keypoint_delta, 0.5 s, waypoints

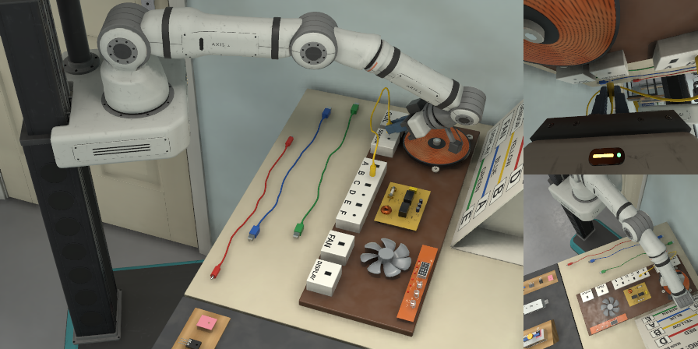R 268 1310 1636, -63 61 47, -60 0 -80, 12. Base. Camera 1399, -2 66 75, 100 4 0

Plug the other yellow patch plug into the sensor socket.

R500514500494499490508499510 B500500500
